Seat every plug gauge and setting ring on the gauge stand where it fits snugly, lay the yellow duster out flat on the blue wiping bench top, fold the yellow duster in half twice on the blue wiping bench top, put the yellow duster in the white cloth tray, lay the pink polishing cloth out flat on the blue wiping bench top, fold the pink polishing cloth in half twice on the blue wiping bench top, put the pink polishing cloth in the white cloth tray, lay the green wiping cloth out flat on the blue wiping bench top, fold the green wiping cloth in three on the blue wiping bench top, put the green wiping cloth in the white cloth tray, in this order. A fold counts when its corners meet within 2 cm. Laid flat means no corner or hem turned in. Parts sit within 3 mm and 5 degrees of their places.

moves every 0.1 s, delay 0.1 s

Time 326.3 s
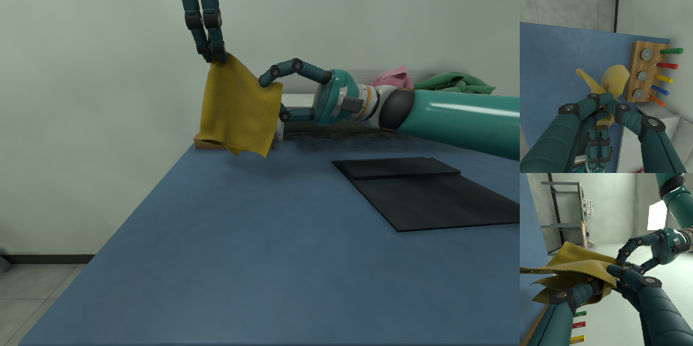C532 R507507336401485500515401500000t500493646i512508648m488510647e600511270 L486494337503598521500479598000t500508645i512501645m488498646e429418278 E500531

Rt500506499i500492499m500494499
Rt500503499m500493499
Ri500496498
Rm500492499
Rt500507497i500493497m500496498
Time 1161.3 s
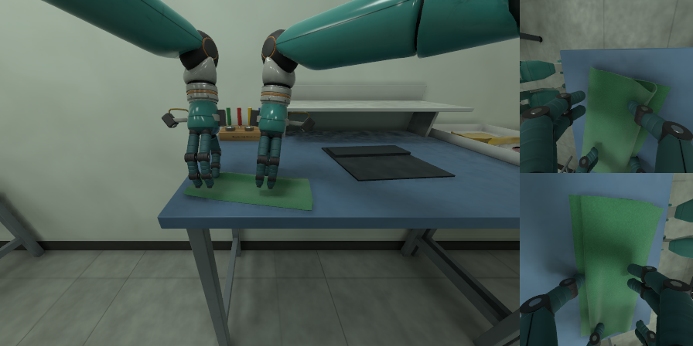C529 R503547334489597479495478403060t500461645i512538647m488538646e554482288 L473546332504595470505530595059t500538645i512462646m488463647e434467289 E500529

Rt500499501
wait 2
L500500501
L499499501
L499497501501500500500
L499496501
L499496501502500500500
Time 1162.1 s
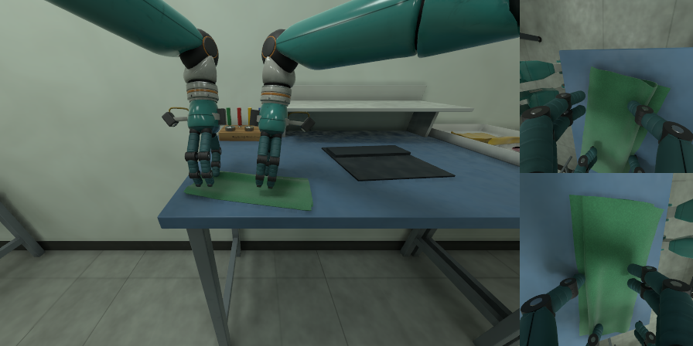C529 R503547334489597479495478403060t500461646i512538647m488538646e554482288 L473545332504596471505529596059t500539645i512462646m488463647e433465289 E500529

L498498502
Rt500499500 L498499504501500500500
L499500505501500500500
L500501505
L501501505501500500500
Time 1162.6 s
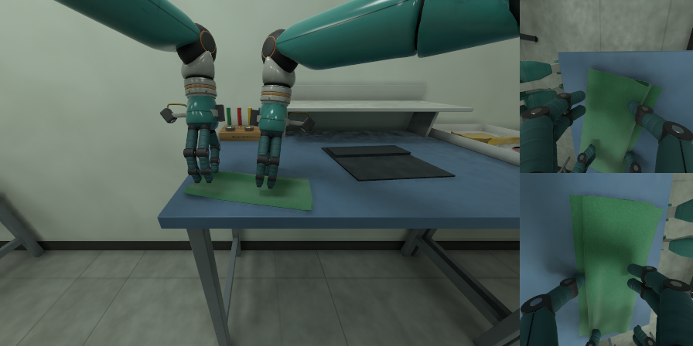C529 R503547334489597479495478403060t500461646i512538647m488538646e554482288 L472544334504596473505527596059t500539645i512462646m488463647e432465289 E500529

L501501505
L500501504501500500500
L500501504501500500500
hold
hold
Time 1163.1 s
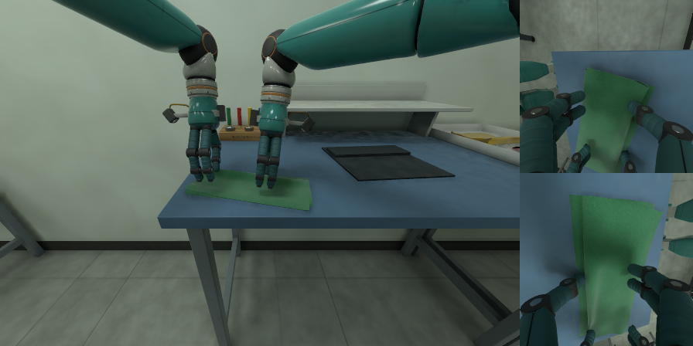C529 R503547334489597479495478403060t500461646i512538647m488538646e554482288 L472544336504597475505525597059t500539645i512462646m488463647e434466289 E500529

hold
R500499500 L500501501
R501496500
R502493500 L500502500
R503492499 L500502500
R504493498 L500503500
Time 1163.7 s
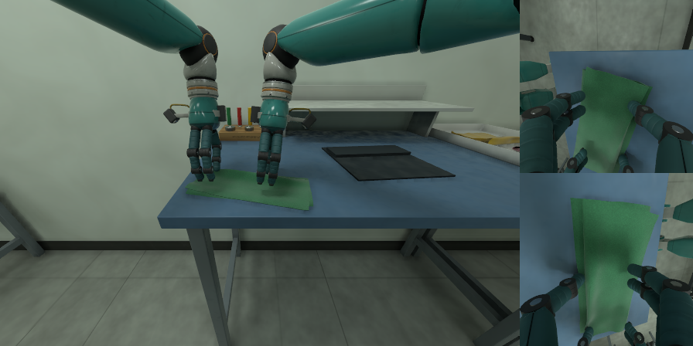C529 R503545334489597478495478403060t500460646i512538647m488538646e555481288 L472545336504597475505525597059t500539645i512462646m488463647e434466289 E500529

R506495497499500499500 L500504500
R507496496 L500503500e500497501
R508497495499500499500 L500503500
R508498494499500499500e510497500 L500502500501500500500
R507498495
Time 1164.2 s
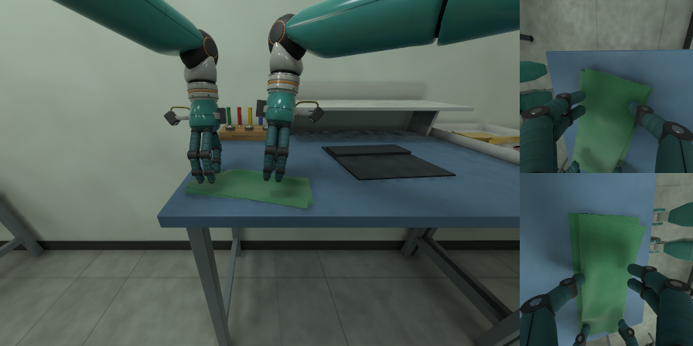C529 R507542332490597477495477403060t500460646i512538647m488538646e560480288 L472546337504597475505525597059t500539645i512462646m488463647e435466290 E500529

R505500495499499499500 L500502499
R506503495
R506501495499500499500
R507501495499500499500 L500502500
R506502495499500499500 Lt500500501
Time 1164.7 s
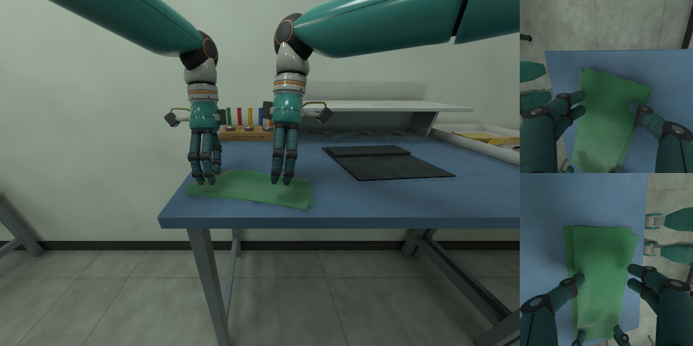C529 R510543329492597476495475403060t500460646i512538647m488538646e564480288 L472547336504597476505524597059t500539645i512462646m488463647e435466289 E500529

R505504496499500499500
R503506498 Lt500501501
R502507499499500499500
hold
Lt500502500
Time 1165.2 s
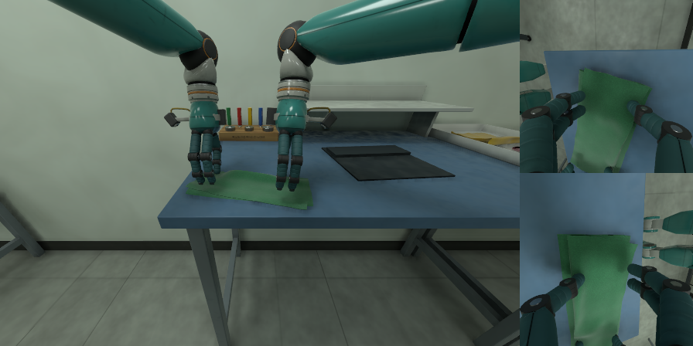C529 R512545328494596474494474404060t500460646i512538647m488538646e566481288 L472547337504597476505523597058t500538646i512462646m488463647e435466289 E500529

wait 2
R501500502
R501501503
R501501503 Lt500502501
R501501504
R501500504 Lt500503501
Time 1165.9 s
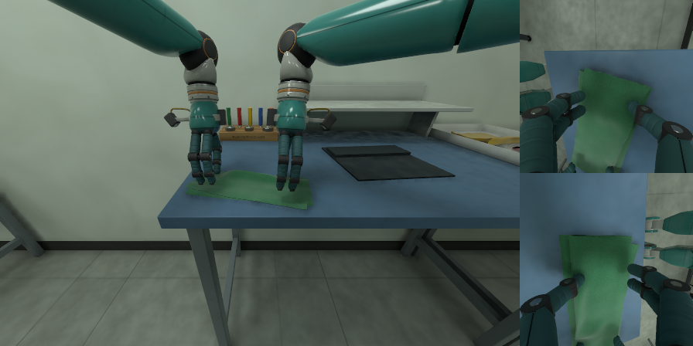C529 R513545329494596474494474404060t500460646i512538647m488538646e565481288 L472547337504597476505523597059t500538645i512462646m488463647e435466289 E500529

R501500503 Lt500503500
R501499503
R500499503
R500500504
R500500504
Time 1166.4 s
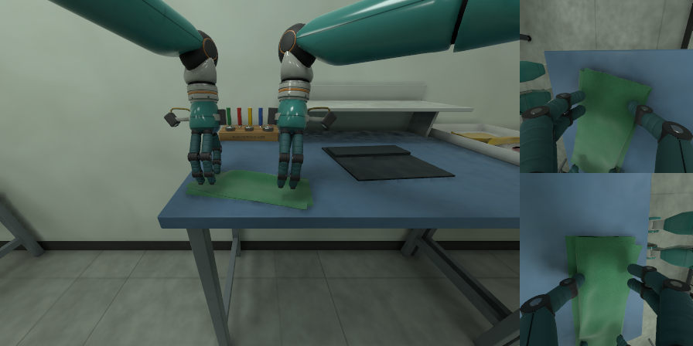C529 R513545330494596474494474404060t500460646i512538647m488538646e564481288 L472547337504597476505523597059t500539645i512462646m488463647e435466289 E500529

hold
hold
hold
R498498500500500501500
R496495499500500502500
R493494498501500502500
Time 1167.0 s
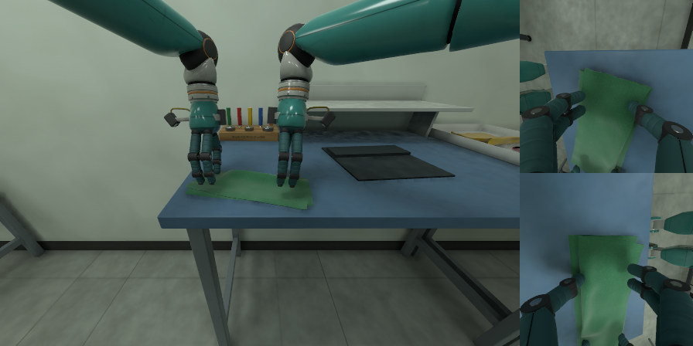C529 R513545331493596474495474404060t500460646i512538647m488538646e563481288 L472547337504597476505524597059t500539645i512462646m488463647e435466289 E500529

R490495497501501503500
R487497496500501503500 Lt500503501
R487499496500501503500
R487499496501501503500
R488500496
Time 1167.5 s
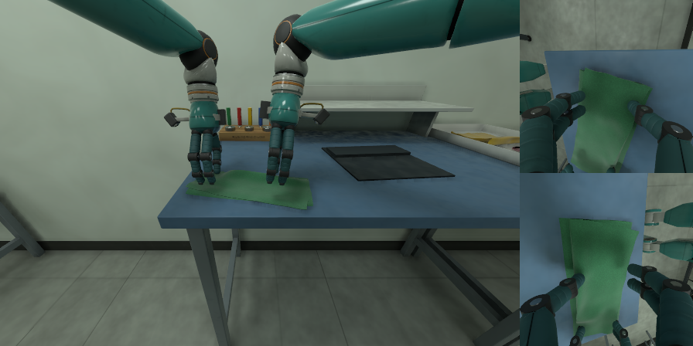C529 R507542329488596475495475403060t500460646i512538647m488538646e563481288 L472547337504597476505523597059t500539646i512462646m488463647e435466289 E500529

R488501497501500502500
R487502497501500503500
R488503498501501503500 Lt500504500
R488504499501501502500e497500501
R490505500
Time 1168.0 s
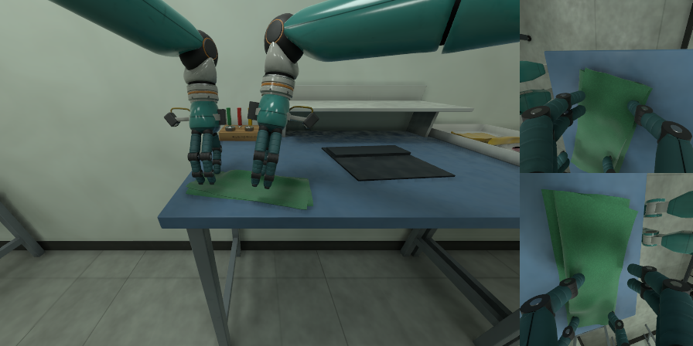C529 R500543328483596478495477403060t500460646i512538647m488538646e562482288 L472546337504597476505523597059t500539646i512462646m488463647e434466289 E500529

R492506501501500501500 Lt500503500
R496504501
hold
hold
hold
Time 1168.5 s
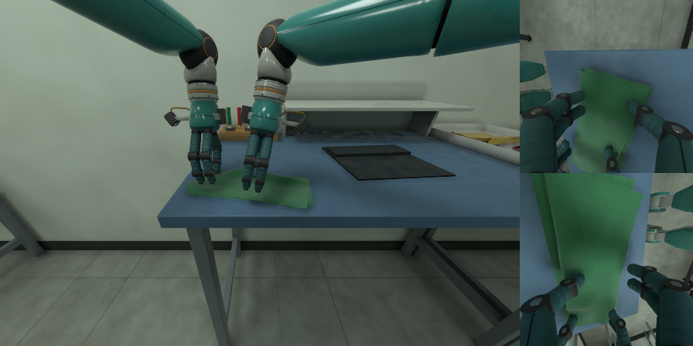C529 R497545328482596479495478403060t500460646i512538647m488538646e560482288 L472546337504597476505523597060t500539645i512462646m488463647e434466289 E500529

hold
R500500502
R500501503
R500501504
R501501504
R501500504
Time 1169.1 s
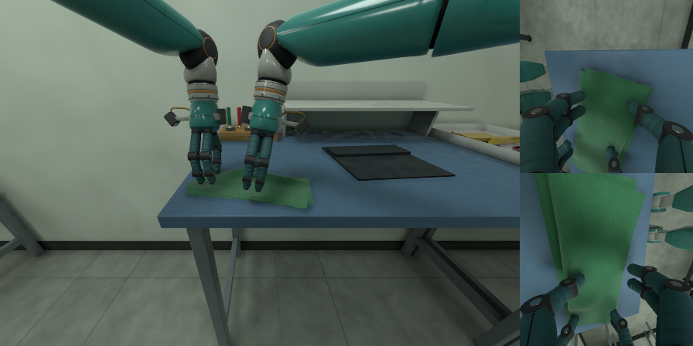C529 R497545329482596479495477403060t500460646i512538647m488538646e559482288 L472546337504597476505524597060t500539645i512462646m488463647e434466289 E500529

R501500504
R500500504
R500500504 Lt500502500
R500500504
R500501504
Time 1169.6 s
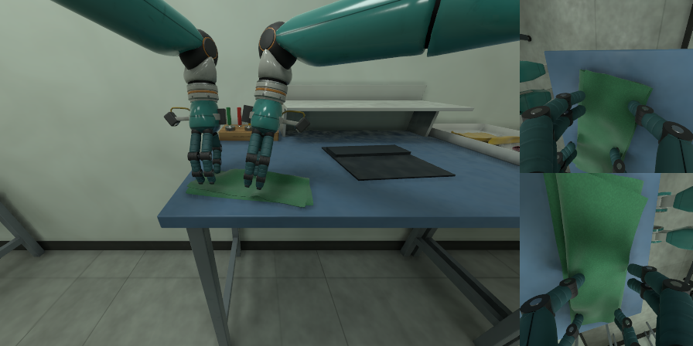C529 R497545331482596479495477403060t500460646i512538647m488538646e558482288 L472546337504597476505524597060t500539645i512462646m488463647e434466289 E500529

R500501505 Lt500502501
R501501505
R501500505
R501501504
hold
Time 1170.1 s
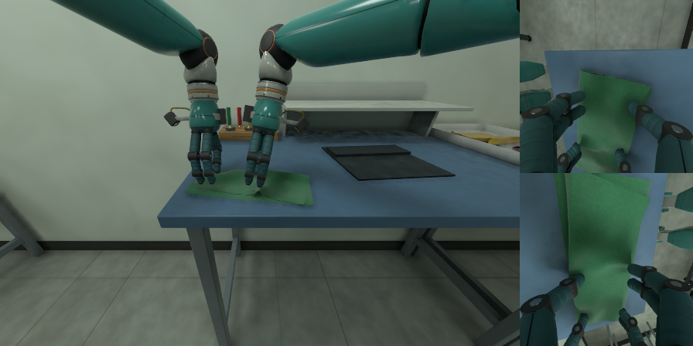C529 R498545333482596479495477403060t500460646i512538647m488538646e555482288 L472546337504597476505523597059t500539646i512462646m488463647e434466289 E500529

hold
hold
R503497500
R505493499
R509492498500500499500
